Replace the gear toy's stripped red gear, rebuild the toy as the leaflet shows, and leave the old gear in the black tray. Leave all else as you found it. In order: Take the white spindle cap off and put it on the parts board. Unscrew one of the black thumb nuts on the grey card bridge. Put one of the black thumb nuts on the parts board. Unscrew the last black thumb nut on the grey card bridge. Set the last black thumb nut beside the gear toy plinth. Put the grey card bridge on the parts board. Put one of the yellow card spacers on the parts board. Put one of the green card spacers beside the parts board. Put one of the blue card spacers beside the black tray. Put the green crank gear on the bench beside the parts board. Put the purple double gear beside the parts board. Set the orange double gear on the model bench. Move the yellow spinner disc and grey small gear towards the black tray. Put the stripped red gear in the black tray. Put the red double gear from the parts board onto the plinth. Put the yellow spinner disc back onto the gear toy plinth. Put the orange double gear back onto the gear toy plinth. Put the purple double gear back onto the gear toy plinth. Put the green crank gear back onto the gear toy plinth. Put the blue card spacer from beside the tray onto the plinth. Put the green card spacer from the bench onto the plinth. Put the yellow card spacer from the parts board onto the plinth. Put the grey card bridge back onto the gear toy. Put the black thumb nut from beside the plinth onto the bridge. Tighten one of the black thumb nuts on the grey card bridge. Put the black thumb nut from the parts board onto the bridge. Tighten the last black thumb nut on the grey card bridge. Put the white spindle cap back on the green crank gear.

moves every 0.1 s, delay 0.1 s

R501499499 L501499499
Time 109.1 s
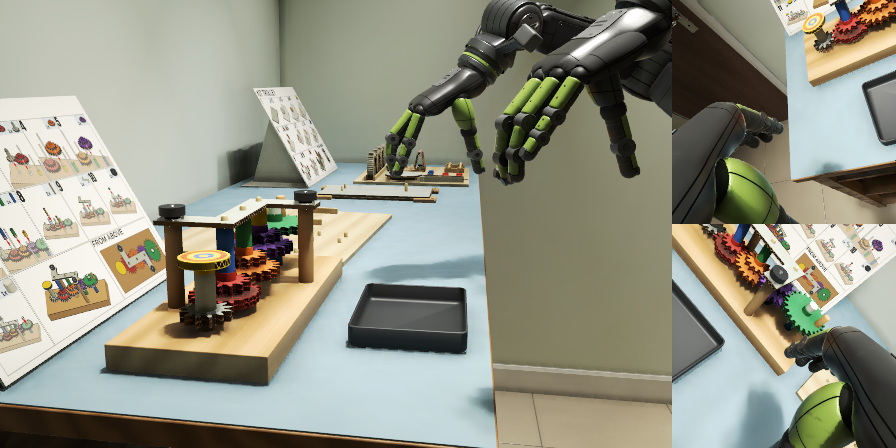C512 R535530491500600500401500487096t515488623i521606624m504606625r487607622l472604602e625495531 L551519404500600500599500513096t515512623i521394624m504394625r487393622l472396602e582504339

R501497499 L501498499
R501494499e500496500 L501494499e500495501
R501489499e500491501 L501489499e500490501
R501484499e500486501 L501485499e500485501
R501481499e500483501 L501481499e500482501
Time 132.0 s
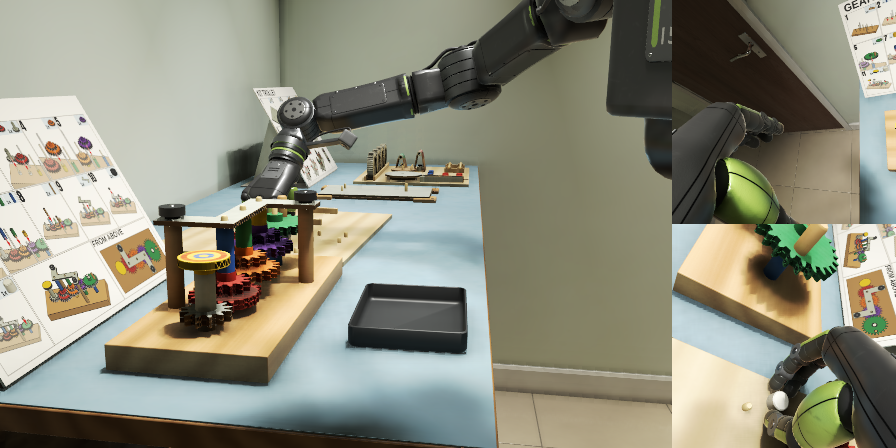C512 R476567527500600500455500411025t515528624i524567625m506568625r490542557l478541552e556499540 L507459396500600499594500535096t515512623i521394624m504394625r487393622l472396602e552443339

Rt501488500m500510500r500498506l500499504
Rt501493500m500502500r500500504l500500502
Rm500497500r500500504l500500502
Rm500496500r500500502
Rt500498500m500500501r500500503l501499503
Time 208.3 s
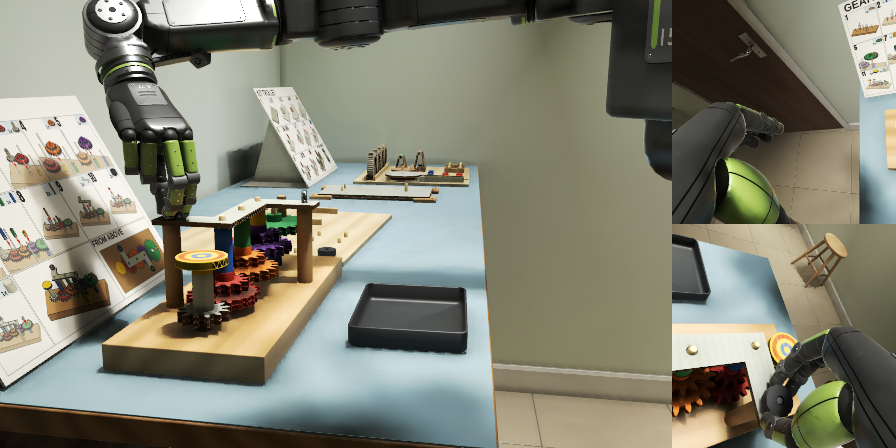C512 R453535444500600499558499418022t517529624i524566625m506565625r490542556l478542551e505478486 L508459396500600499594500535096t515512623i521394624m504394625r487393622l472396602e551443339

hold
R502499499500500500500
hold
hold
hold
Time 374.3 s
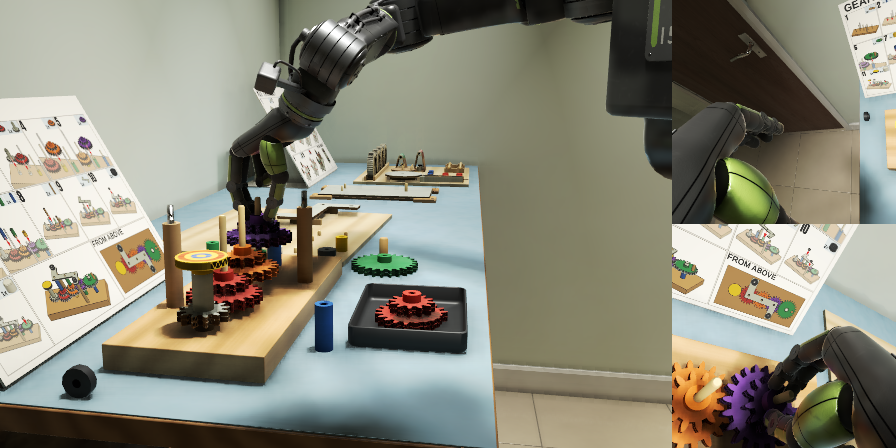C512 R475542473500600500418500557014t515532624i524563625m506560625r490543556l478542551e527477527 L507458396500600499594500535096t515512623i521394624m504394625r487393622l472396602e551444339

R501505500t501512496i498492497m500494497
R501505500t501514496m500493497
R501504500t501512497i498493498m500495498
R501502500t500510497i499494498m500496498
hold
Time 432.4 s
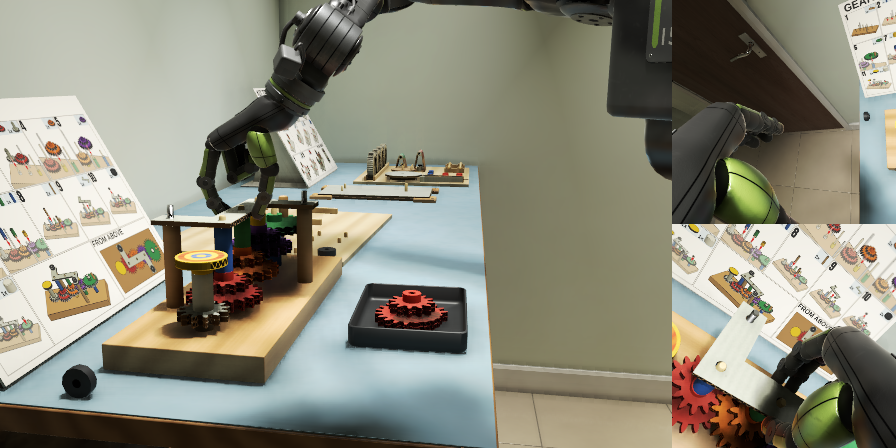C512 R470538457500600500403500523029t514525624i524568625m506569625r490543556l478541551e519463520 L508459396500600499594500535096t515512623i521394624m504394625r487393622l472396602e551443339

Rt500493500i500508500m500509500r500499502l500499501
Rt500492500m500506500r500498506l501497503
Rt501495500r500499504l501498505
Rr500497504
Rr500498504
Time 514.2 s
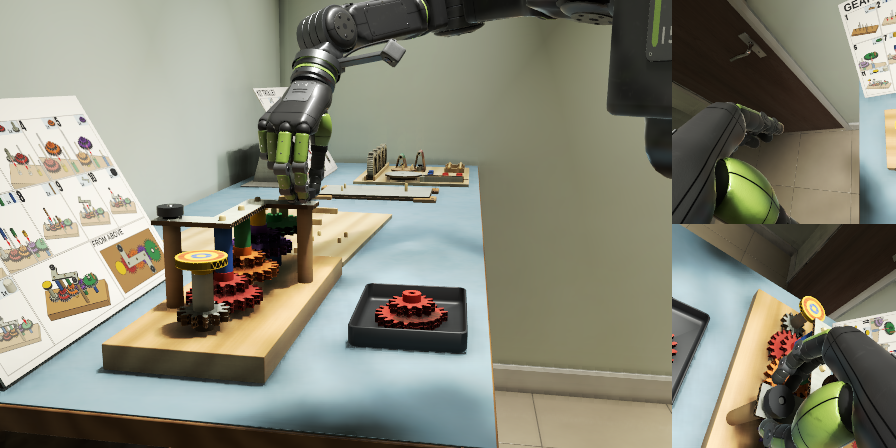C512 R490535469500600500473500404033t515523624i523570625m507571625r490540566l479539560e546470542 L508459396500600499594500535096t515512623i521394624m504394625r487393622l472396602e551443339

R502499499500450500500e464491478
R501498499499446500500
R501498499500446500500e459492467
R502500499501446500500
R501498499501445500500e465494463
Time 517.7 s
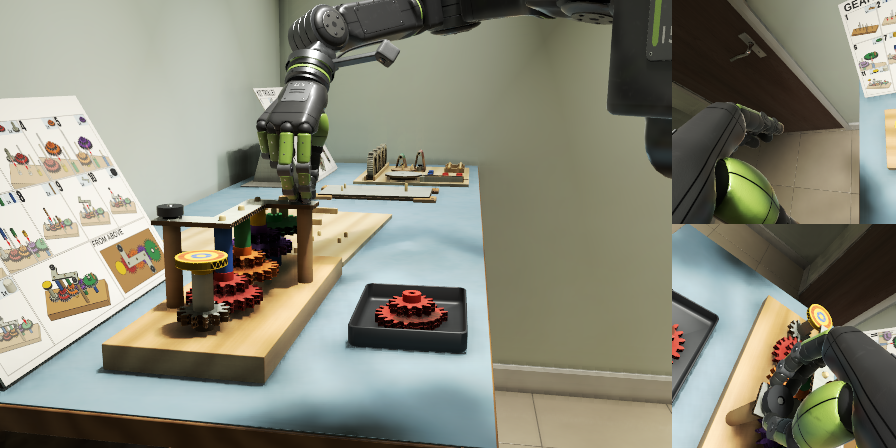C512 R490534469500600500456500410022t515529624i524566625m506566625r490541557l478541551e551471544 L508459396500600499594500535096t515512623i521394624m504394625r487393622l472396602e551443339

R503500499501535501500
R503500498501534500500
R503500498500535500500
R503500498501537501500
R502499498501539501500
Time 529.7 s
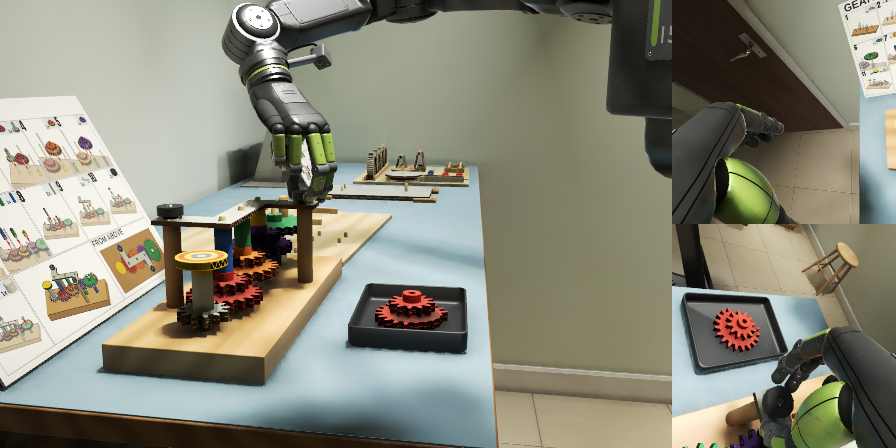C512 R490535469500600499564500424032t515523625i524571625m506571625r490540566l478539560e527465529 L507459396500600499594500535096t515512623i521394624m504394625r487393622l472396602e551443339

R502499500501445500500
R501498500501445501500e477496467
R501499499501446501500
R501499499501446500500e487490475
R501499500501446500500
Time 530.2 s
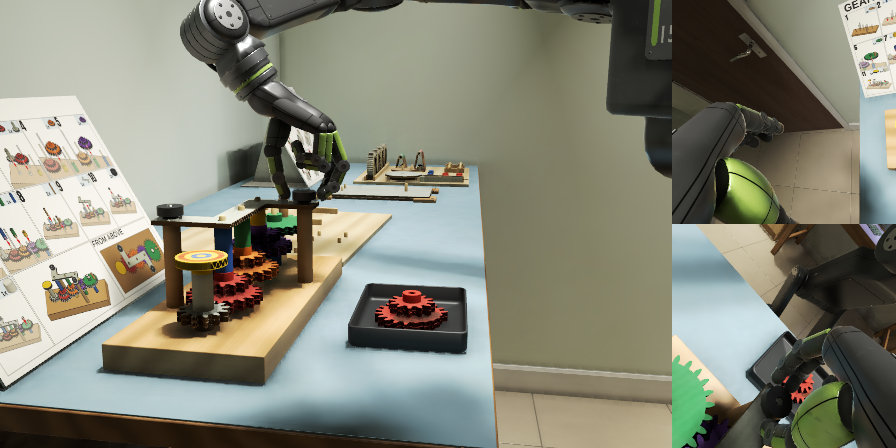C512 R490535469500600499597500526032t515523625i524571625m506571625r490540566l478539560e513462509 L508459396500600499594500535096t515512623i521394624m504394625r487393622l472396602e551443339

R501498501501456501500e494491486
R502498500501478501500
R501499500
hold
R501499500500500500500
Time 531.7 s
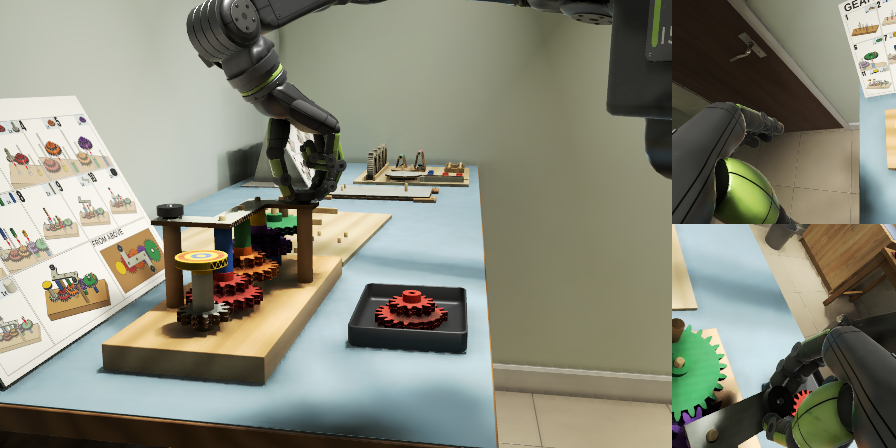C512 R490535469500600500593500536022t515529624i524566625m507567625r490540564l479539558e513462509 L508459396500600499594500535096t515512623i521394624m504394625r487393622l472396602e551443339

R502499500500554500500r500500497
R503499500499554500500r500500497l500500498e521506531
R503499499499554500500r500500497l500500498
R503499499500554501500
R503499499500554501500t503515496r500501497l500501498e536506535
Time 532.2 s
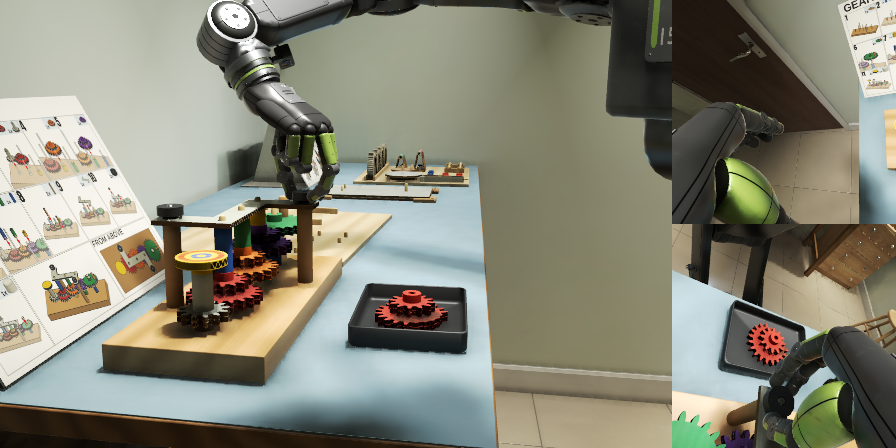C512 R490535469500600500579500439022t514529624i524565625m506566625r490540560l479539554e523464524 L508459396500600499594500535096t515512623i521394624m504394625r487393622l472396602e552443339

R503499499500553500500
R502499499499552500500
R502499499499550501500r500501499l500501499
R502499499500544501500
R502499499500539500500
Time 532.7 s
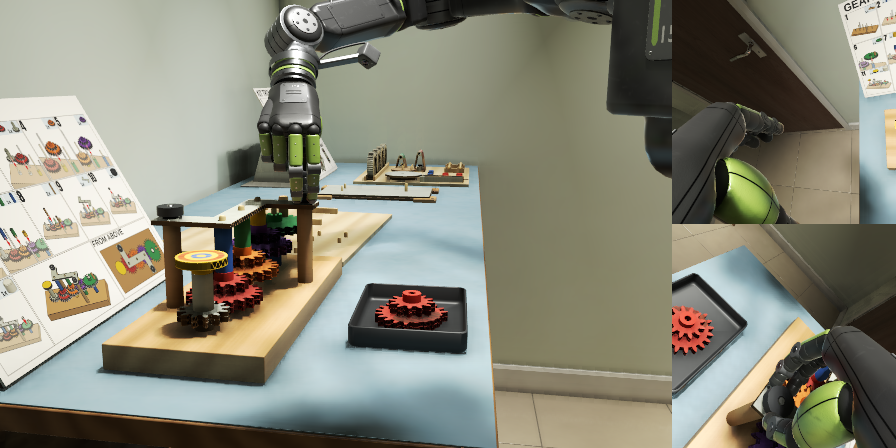C512 R490535469499600500483500401021t515529624i524565625m505566625r490541557l478541552e547469542 L508459396500600499594500535096t515512623i521394624m504394625r487393622l472396602e551443339

R502499499500537500500r499501499l500501499
R502499499500536500500
R502499499500535500500
R502499499500535500500
R501499499500537500500
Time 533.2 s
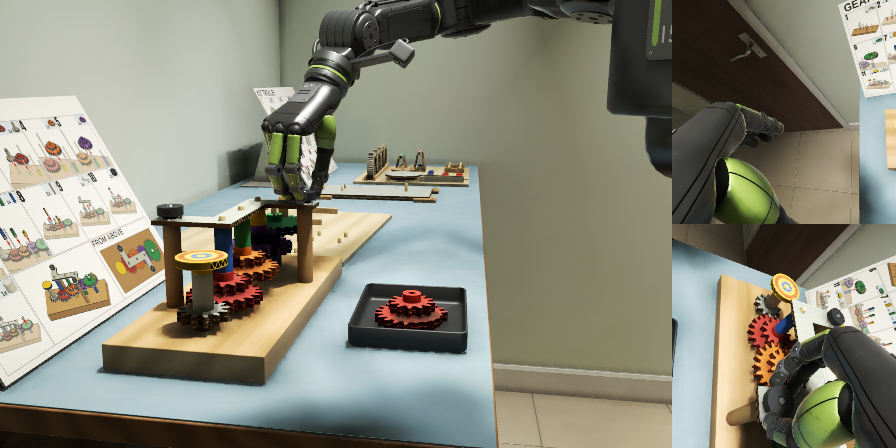C512 R490535469500600500425500434021t515530624i524566625m505566625r490542556l478542551e553471545 L507459396500600499594500535096t515512623i521394624m504394625r487393622l472396602e551443339

R501499499500538500500
R501498499500539500500
R500499499500544500500
R500499498501549500500
R500499499501544500500
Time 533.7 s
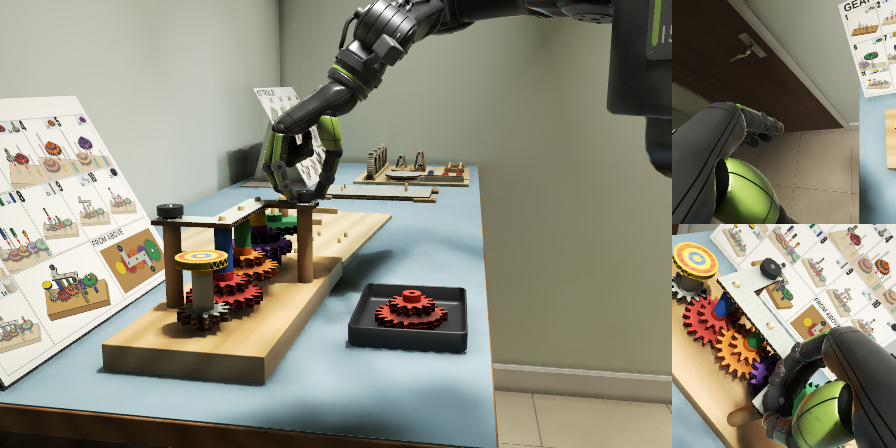C512 R490535469500600499400500506021t515530624i524566625m505566625r490542556l478542551e538469537 L508459396500600499594500535096t515512623i521394624m504394625r487393622l472396602e551443339

R500499499501534500500e467495474
R500499500501528500500
R500499500501527499500e476493477
R501499500501527499500
R501499500501527499500
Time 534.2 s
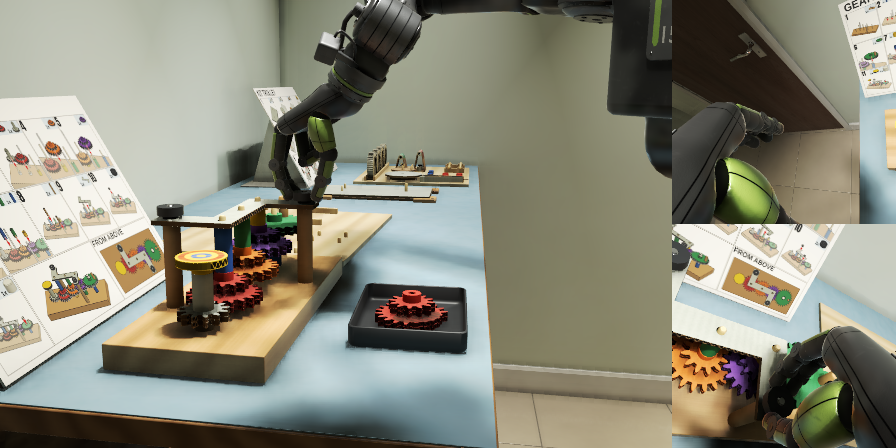C512 R489535469499600499418500558021t515529624i524565625m505566625r490542556l478542551e526467527 L508459396500600499594500535096t515512623i521394624m504394625r487393622l472396602e551443339

R501499500501528499500e482499477
R501499500501528500500
R501499500501527500500
R501499500500526499500
R502499500500526499500i498492498m501493498r500501500e491499486
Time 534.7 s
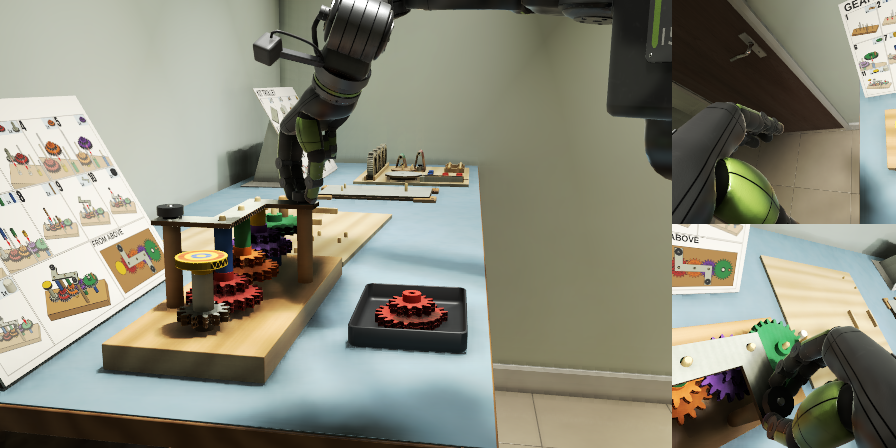C512 R489535469499600500458500591022t514529624i524565625m505566625r490542556l478542551e517467517 L508459396500600499594500535096t515512623i521394624m504394625r487393622l472396602e552443339

R502499501500526500500e492493486
R502499500501518500500
hold
R503499500500501500500t506516496i498493498
hold
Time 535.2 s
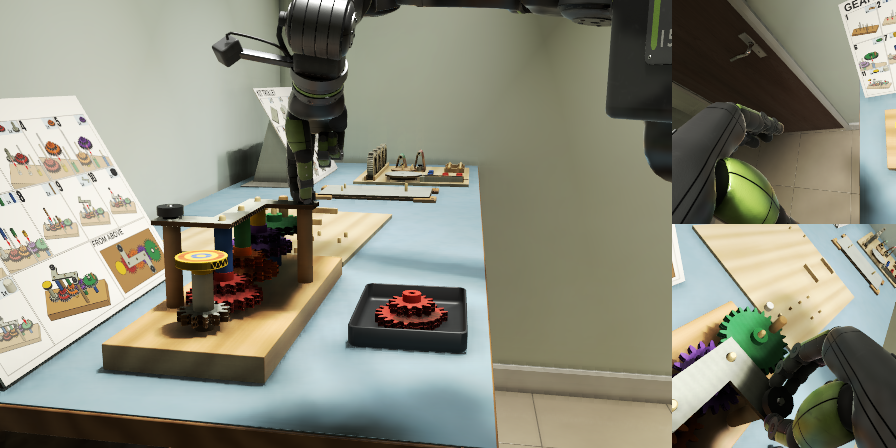C512 R490535469500600501492499600022t513529624i524565625m507567625r490543556l478542551e514465511 L507459396500600499594500535096t515512623i521394624m504394625r487393622l472396602e552443339

R502499500
hold
hold
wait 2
R502499499500498500500t503508498i499497499m500497499
R502500499500497500500t500499500i500501500m500501500
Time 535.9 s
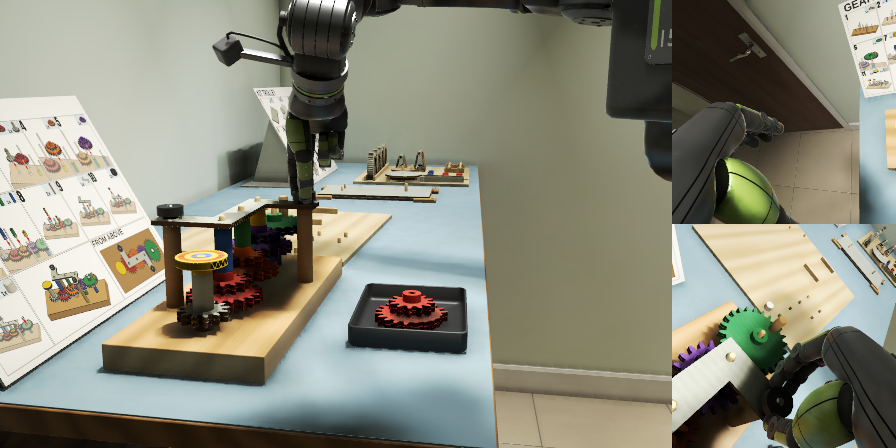C512 R490535469500600500492500600022t514529624i524565625m507567625r490543556l478542551e514465511 L507459396500600499594500535096t515512623i521394624m504394625r487393622l472396602e552443339

R502500500500496500500t500497500i500502500m500502500
R502500500500492500500t500496500i500504500m500504500
R501499499500476500500t500497500m500504500
R501498499500458500500t500497500m500501500r500500501l500500501
R502498499500449500500t501498500r500498503l501498503e521495530
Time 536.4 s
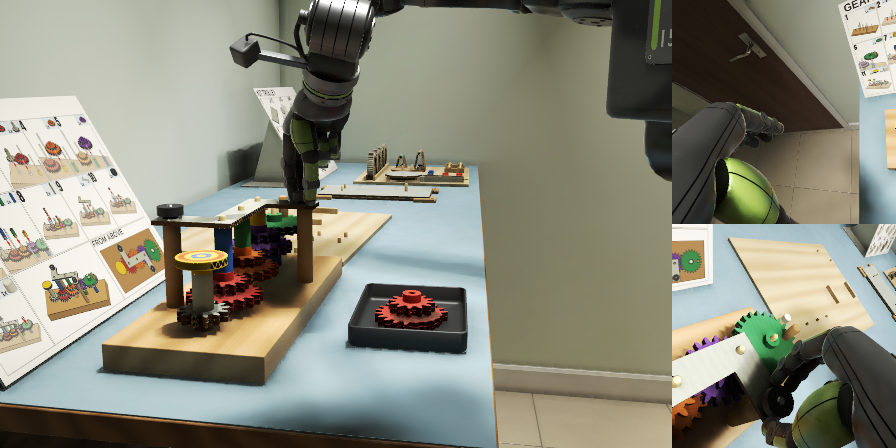C512 R490535469500600500464500593031t514525624i524570625m507571625r490543556l478542551e515465514 L507459396500600499594500535096t515512623i521394624m504394625r487393622l472396602e552443339

R502498500500447500500r500497504l501497504
R502498500500447501500i500501500m499500500r500497505l500499503
R502499500499448501500r500499506l500500502
R501498499499449500500l500500502
R501498499500452501500r500501503
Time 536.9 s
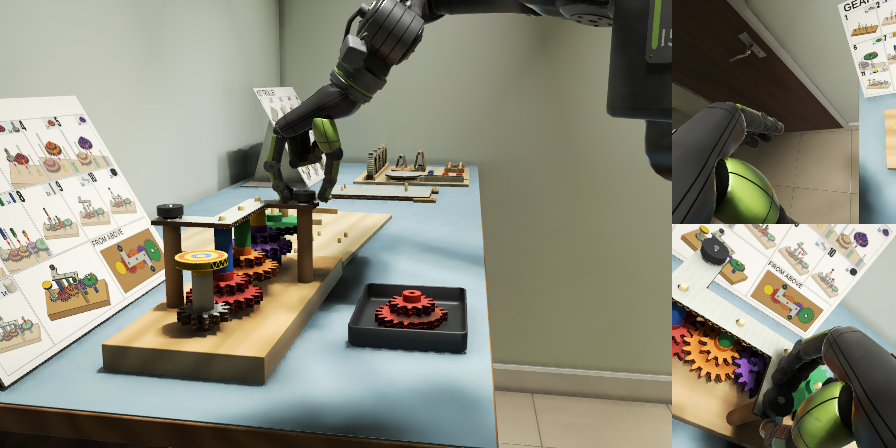C512 R490535469501600500401501511033t515523624i524571625m506570625r490540564l478540556e538468537 L508459396500600499594500535096t515512623i521394624m504394625r487393622l472396602e552443339

R500497500500469502500l500500502
R500498500499488501500r500500501
Rl501500502
hold
Rt500503500i500497500m500497500l501499502
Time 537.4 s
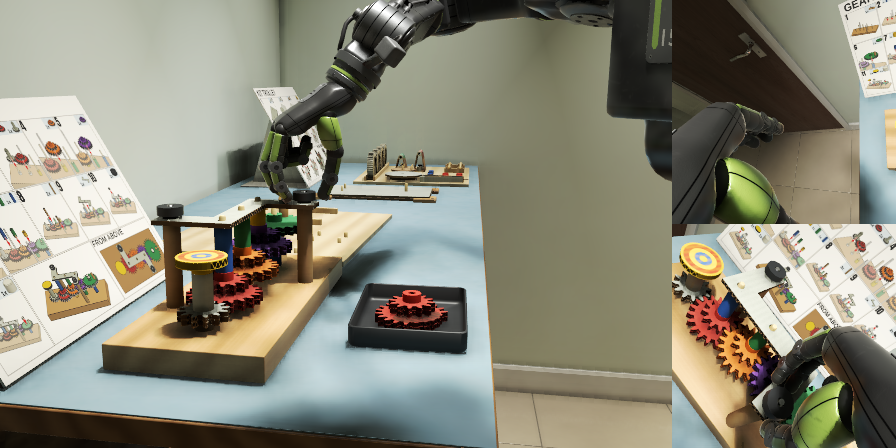C512 R489535469499600500401499483033t515523624i524571625m506571625r490540566l478540558e546470542 L507459396500600499594500535096t515512623i521394624m504394625r487393622l472396602e552443339

R502498500500502500500t500505500i500496500m500495500
R502498500500503500500i500496500
R501499499500504500500t500504500i500496500m500496500
R501500499500504500500t501504499i500499500m500498499l500500499
R502499499500511500500t501509498i499497499m500496498r500500497l500500498
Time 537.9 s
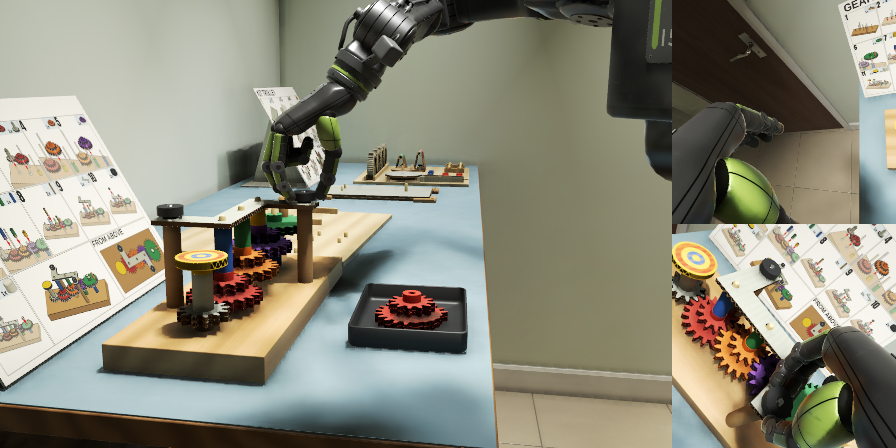C512 R489535469500600500401500488024t514527624i524566625m506566625r490540566l479539560e545470541 L508459396500600499594500535096t515512623i521394624m504394625r487393622l472396602e552443339

R502499499500521500500t502512497i499496499m500495498l501500497
R501499499500526500500r500500497e474491483 Le500499501
R501499499500526500500t504513497i499494499m500492498r500500497l501501497
R501499499501526500500t506514496i499493498m500491497r500500497
R501499499501527500500t506516496m499490497r500500497l500500498
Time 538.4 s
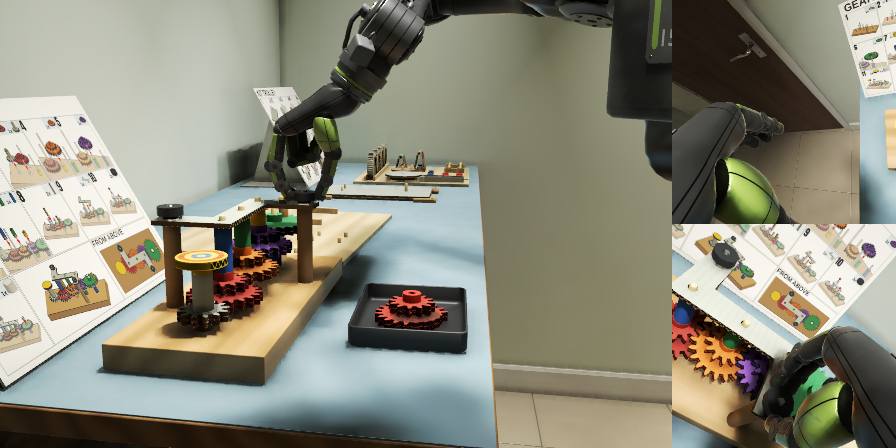C512 R489535469500600500404500528022t512529624i524565625m507566625r490540562l479539556e535467535 L507459396500600499594500535096t515512623i521394624m504394625r487393622l472396602e552443339

R501499499500527500500r500501497l500500498
R501499499500526500500t507516495l500500498e478495477
R501499499500520500500
R501499499500513500500t510515496r500501498l500501498
R502499500500495500500
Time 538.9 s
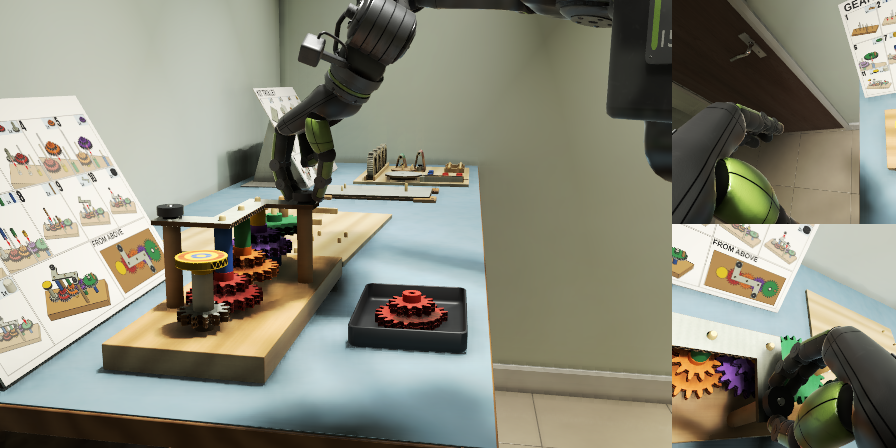C512 R489535469499600500425500566021t510530623i524565625m506566625r490541558l479540553e523465525 L508459396500600499594500535096t515512623i521394624m504394625r487393622l472396602e552443339

hold
Rt511515496i498493498m500491496r499501499l500501499
hold
hold
Rt505509498i499496499m500495498
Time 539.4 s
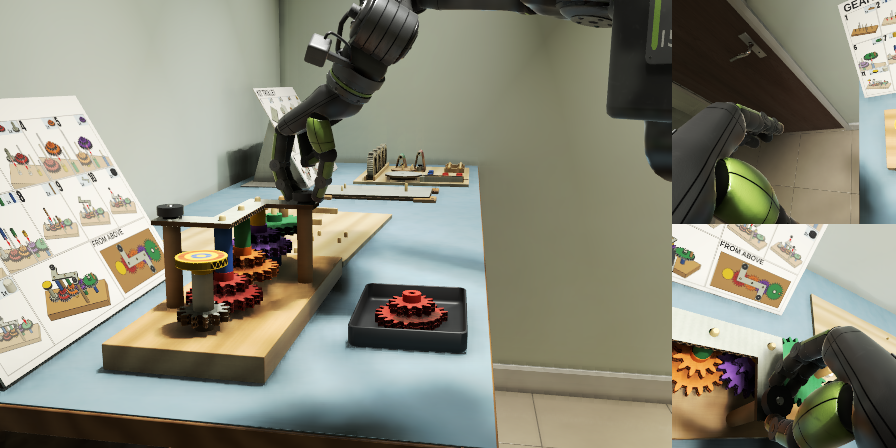C512 R490535469500600500420500560021t512529624i524565625m506565625r490542556l478541551e525465526 L508459396500600499594500535096t515512623i521394624m504394625r487393622l472396602e552443339

Rt500501500i500499500m500499500
Rt500498500i500502500m500502500
Rt500496500i500504500m500504500
Rt502493500i500507500m500506500r500500502l500499501
Rt502494500i499506500m500506500r500499504l500500503
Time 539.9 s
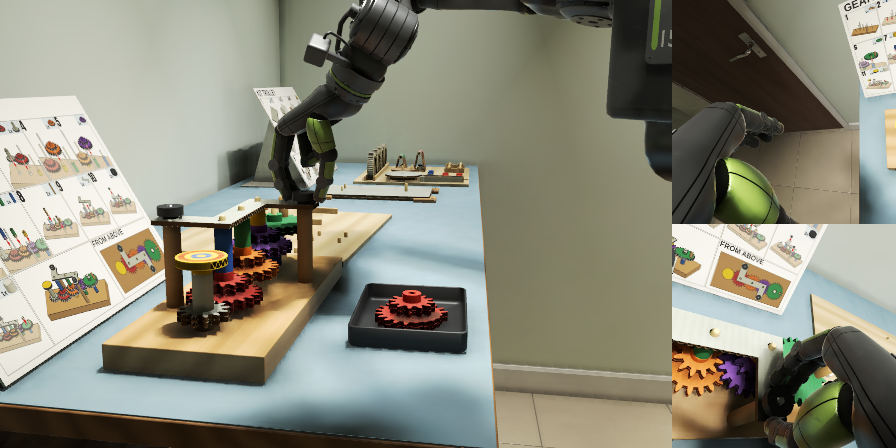C512 R490535469500600500420500560028t512526624i525568625m506569625r490542556l478541551e525465526 L507459396500600499594500535096t515512623i521394624m504394625r487393622l472396602e552443339

Rt502496500i499503500m500503500l500499503
Rr500499506l501498505
Rt501500500l501499503
Rr500500505l500501503
R501494500r500500502l500500502
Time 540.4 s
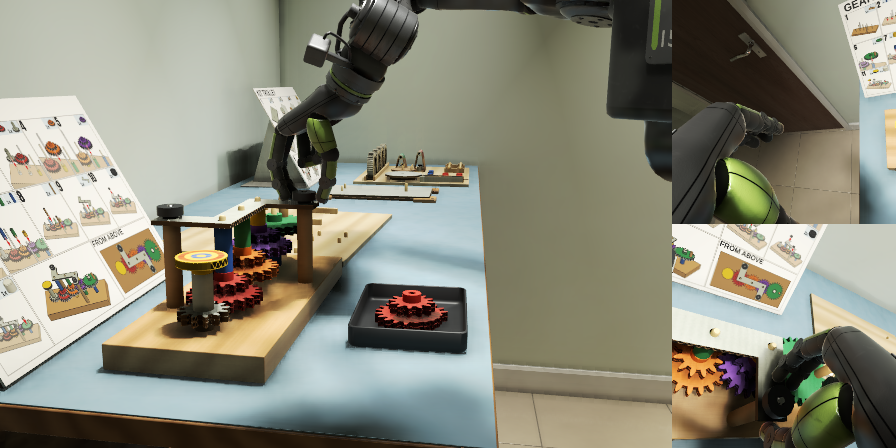C512 R490535469500600500420500561037t514521624i524573625m506573625r490540564l478540557e524465526 L508459396500600499594500535096t515512623i521394624m504394625r487393622l472396602e552443339

R502486500r500500502l500500502
R501481503500493499500
R499480510501478499500l501500501
R496484520500467500500
R492492532499464500500l501499501
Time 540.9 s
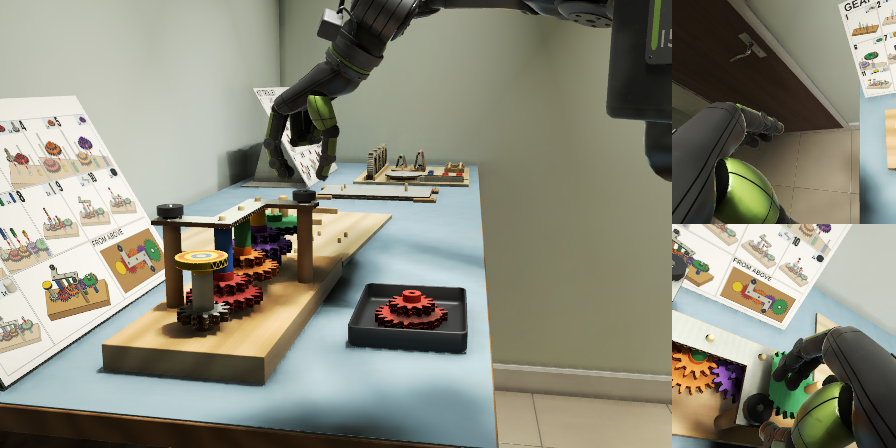C512 R488527474501600500407501536037t514521624i524573625m506573625r490540566l479540559e538466537 L507459396500600500594500535096t515512623i521394624m504394625r487393622l472396602e552443339

R490499540500465500500
R489504545500467501500
R490507546499469501500
R492509545499472500500
R492511543500474501500
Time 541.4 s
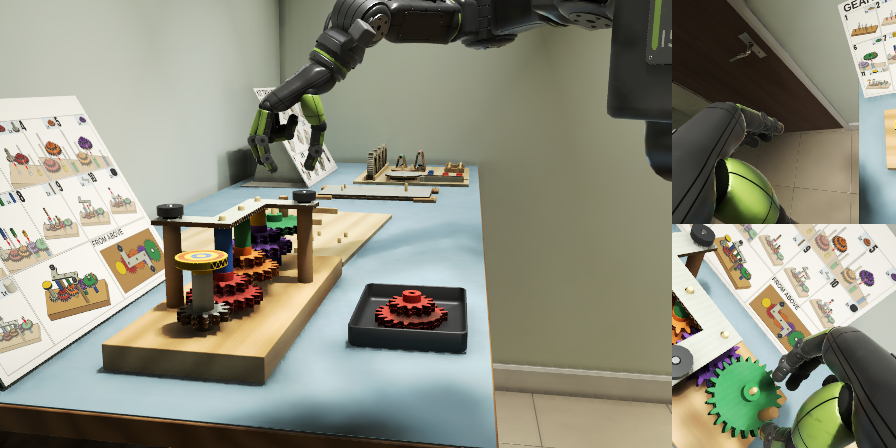C512 R483529495501600500402501481037t514521624i524573625m506573625r490540566l479539560e564475548 L508459396500600499594500535096t515512623i521394624m504394625r487393622l472396602e552443339

R492516542500475501500
R492519541500475501500
R493523538500475501500e491503498
R494528534500474501500e482504496
R496532529500473501500e471498494
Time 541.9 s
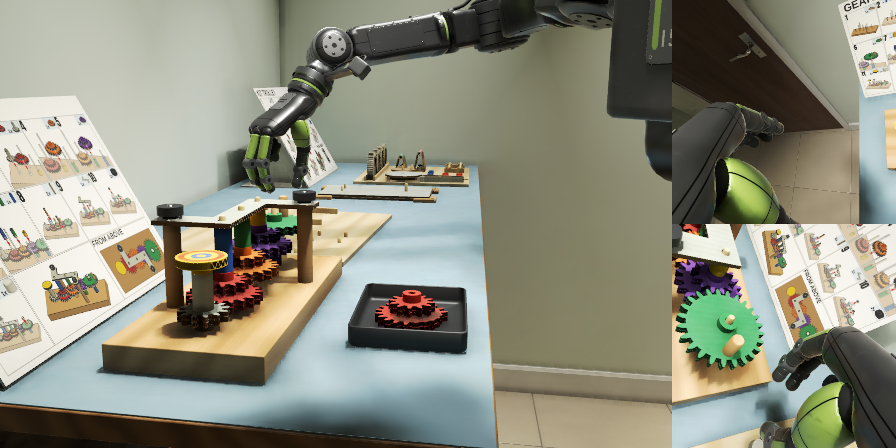C512 R478542519501600499425500434037t514521624i524573625m506573625r490540566l479539560e567477549 L508459396500600499594500535096t515512623i521394624m504394625r487393622l472396602e552443339

R496535522500472500500e460488490
R497534515501475501500
R498527507501483502500
R499518501500491501500
R501507499
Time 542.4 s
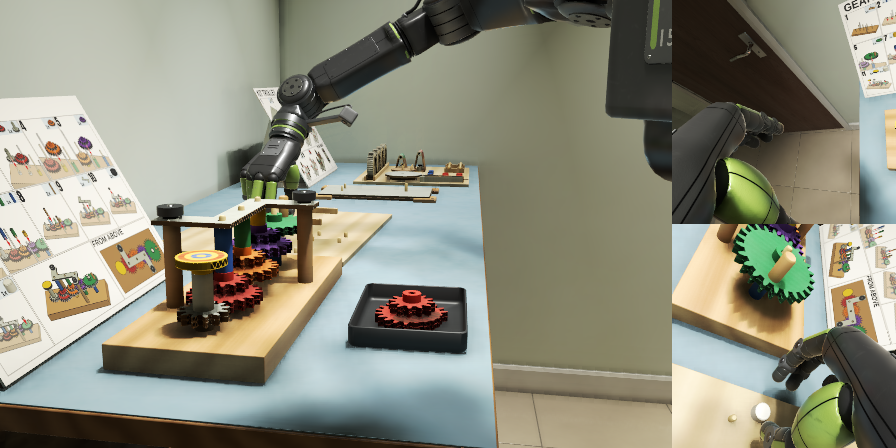C512 R476558526500600500453500412037t514521624i524573625m506573625r490540566l479539560e551473544 L507459396500600499594500535096t515512623i521394624m504394625r487393622l472396602e552443339

R502500499
R502498499500500501500
R502498499
hold
R501501500m501499500
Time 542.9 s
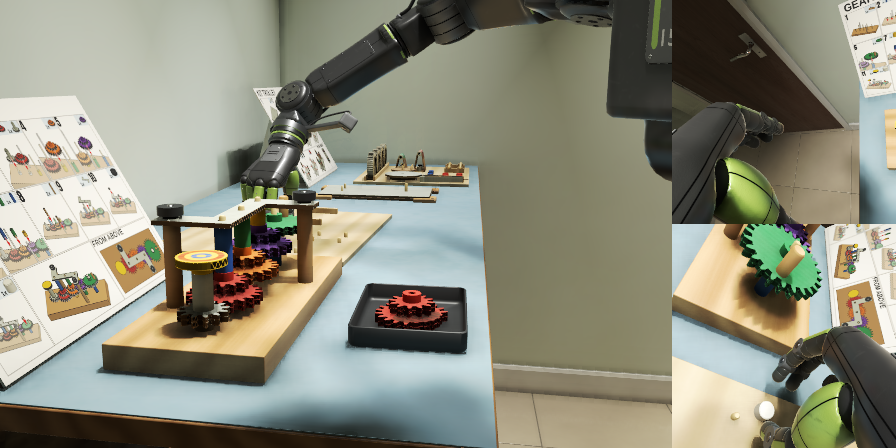C512 R476560526500600500455500411037t514521624i524573625m506573625r490540566l479539560e548472543 L508459396500600499594500535096t515512623i521394624m504394625r487393622l472396602e552443339

R501508501t501506500i500497500m500497499r500500498l500500499
R501513501t501501500i500500501m500499500r500500499l500500499
R500513501501500500500t501507499i500497500m500496499r500500499
R500509500t500501500i500499500m500499500r500500501l500500501
R501503499t500507499i499495499m500497499r500500499l500500499
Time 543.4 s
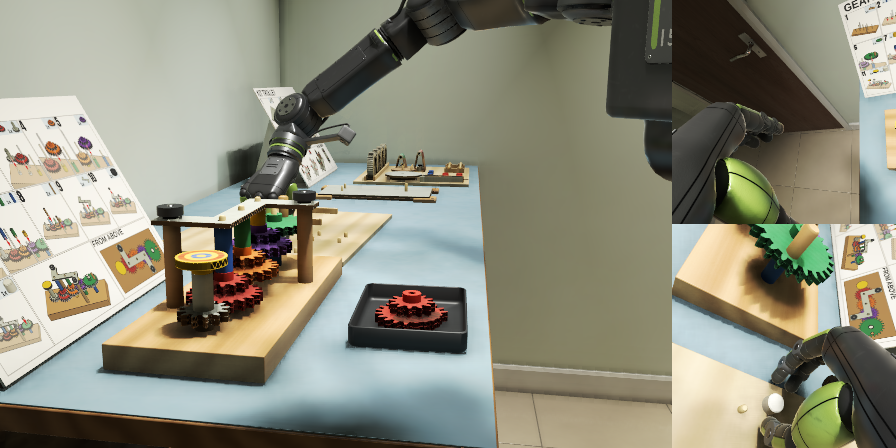C512 R476566527500600500455500411029t515526623i524571625m506570625r490540565l479539559e543472541 L507459396500600499594500535096t515512623i521394624m504394625r487393622l472396602e552443339

R502499500t500499500i500498499m500500501r500500501l500500501
Rt500506499i500496499m500497499r500500498l500500499
Rt500496501i500501501m500500501r500500501l500500501
Ri500502501
hold
